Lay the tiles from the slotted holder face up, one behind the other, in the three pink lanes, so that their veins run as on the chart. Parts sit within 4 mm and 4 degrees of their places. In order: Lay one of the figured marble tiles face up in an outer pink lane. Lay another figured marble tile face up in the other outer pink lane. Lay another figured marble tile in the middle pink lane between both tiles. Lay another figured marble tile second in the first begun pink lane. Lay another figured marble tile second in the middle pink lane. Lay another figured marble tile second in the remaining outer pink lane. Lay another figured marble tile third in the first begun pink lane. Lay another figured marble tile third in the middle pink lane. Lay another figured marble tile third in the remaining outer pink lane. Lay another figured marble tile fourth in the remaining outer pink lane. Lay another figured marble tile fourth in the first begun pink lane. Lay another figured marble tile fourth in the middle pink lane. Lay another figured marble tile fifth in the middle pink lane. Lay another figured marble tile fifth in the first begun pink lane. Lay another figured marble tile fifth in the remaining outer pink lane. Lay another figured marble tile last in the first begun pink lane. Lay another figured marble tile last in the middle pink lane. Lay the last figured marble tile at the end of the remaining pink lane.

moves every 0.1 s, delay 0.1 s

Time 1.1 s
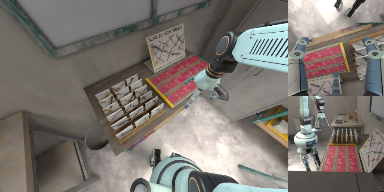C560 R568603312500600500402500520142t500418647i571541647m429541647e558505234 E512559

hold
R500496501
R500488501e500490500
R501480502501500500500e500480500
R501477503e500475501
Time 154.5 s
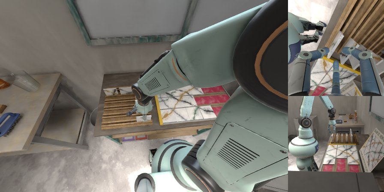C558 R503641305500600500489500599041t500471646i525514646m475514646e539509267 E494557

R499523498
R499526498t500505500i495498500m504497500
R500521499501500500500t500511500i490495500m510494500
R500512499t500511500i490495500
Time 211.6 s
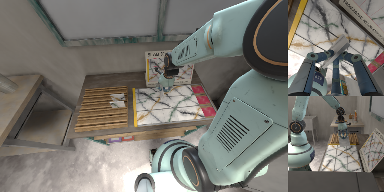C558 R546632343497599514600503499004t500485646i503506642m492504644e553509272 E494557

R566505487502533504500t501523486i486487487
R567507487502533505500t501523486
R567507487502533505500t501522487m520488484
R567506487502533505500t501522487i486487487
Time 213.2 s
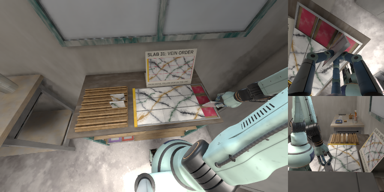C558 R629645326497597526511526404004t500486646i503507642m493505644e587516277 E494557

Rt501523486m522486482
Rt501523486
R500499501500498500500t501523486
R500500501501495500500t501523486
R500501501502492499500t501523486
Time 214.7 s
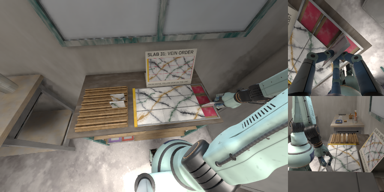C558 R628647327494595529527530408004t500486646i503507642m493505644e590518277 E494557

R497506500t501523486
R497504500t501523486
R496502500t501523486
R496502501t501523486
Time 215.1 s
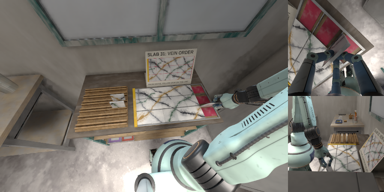C558 R627649327493595530528530409004t500486646i503507642m493505644e590518278 E494557

R498504501t501523486
R499508501500501500500t501518490i488489490m517489487
R500507498503504502500t500506497i496496497m506496496
R499506495506508504500t500498500i501500500m499500500
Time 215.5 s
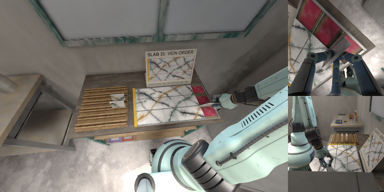C558 R626650327494595531526532409004t500486645i503507642m493505644e591519279 E494557

R499508493509510505500t500496500i502501500m497501500
R500507491511510505500t500495500i504502500m496502500
R502504490508507503500t500483500i518507502m483509501
R502502490502503500500t500479501i524510504m474514501
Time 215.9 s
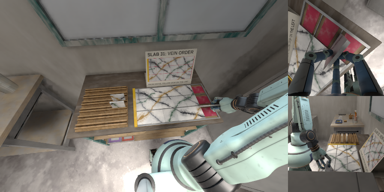C558 R626652324492589544511545411013t500481645i506509642m489508644e596520276 E494557

R500503490499501499500t500484501i523509504m472514501
R500506489498501499500i519506502m486507501
R501511489498501498500i514503500m498501500
R501515490498500498500i510501500
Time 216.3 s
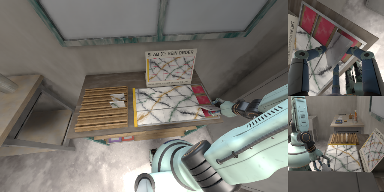C558 R627655319494590544510544411062t500462647i532520647m464521646e597520275 E494557

R500517493m503498500
R499518495499500500500
R500516497i500498500
R500512498i498497500
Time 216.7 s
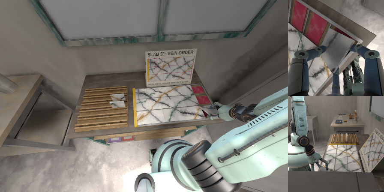C558 R627663316495591542510542410065t500462647i540523647m467519646e602525278 E494557

R501507496i496496500
R501505494i495495500
R501502493i495495500
R501500494i495496500
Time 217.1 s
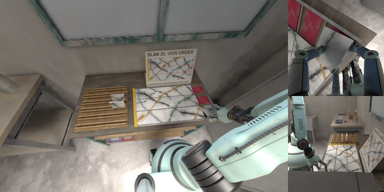C558 R627666314495591542510542410062t500462647i536520647m467519646e605526277 E494557

R501499494i496496500
R501500494
R501500494
R500500495i500501500
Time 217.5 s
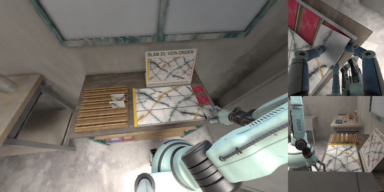C558 R628666311495591542510542410059t500462647i532517647m467520646e606526276 E494557

R499499499i500502500
R499500503i501502500
R499501505
R499501506
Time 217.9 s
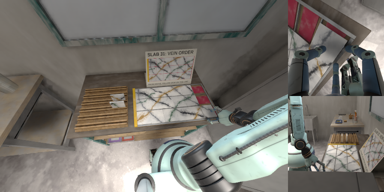C558 R627665311495591542510542410060t500462647i533518647m467519646e605526276 E494557

R500500505
R500500503
R500500502
hold
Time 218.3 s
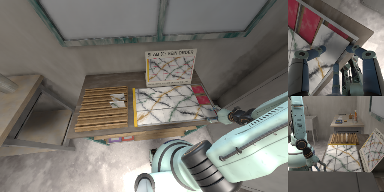C558 R627665313495591542510542410061t500462647i533520647m467520646e605526277 E494557

hold
R501493498m501498501
R500487496
R497488500498500498500m500499500
R495490506495499496500t500498500i502501500m498501500
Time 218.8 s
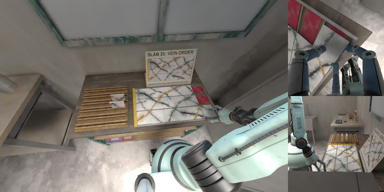C558 R627662312496591542510542410060t500462647i533519647m467519647e601523275 E494557

R493494511492498496500
R491498514491497495500t500498500
R490500515491497494500
R491500514491498494500
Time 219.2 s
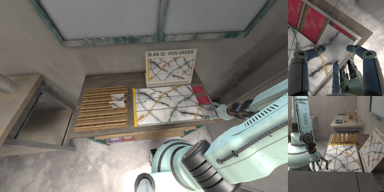C558 R624660316501595531516530406064t500460647i535520647m466520647e593520280 E494557

R490500514491498495500
R491500514491497495500t500498500i501501500m498501500
R492501514492497495500
R492503514492498495500
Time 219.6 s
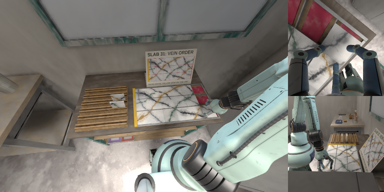C558 R620660322509598518522516404065t500459647i535520647m465520647e587521286 E494557

R492504513492498495500
R492504513492498495500
R494505511493499496500
R498508506496499497500
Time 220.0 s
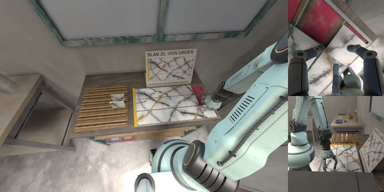C558 R617662328515599507526503403067t500458647i536520647m464521647e583523292 E494557

R501510501
R506505500
R510501501
R510500501
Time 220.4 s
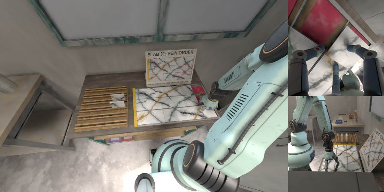C558 R618665329517598505527500404067t500458647i536520647m464521647e585525295 E494557

R508500501
R506500501
R505500500m502501500
Rm502501499
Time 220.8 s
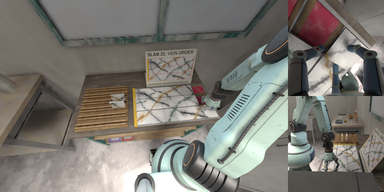C558 R622665329517598505527500404068t500458647i536520647m463521647e586526294 E494557

hold
hold
hold
R499493500m499499501
R498486500t500505500i496498500m504497501
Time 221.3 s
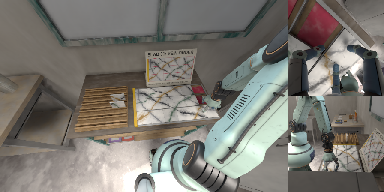C558 R622664329517598505527500404067t500458647i536520647m464521646e586525294 E494557

R496487500499499500500m504497500
R492491501499497500500t500510500i495497500m509495500
R482490503498491500500t500505500i495497500m505497500
R469488503497485501500t500505500i495497500m504497500
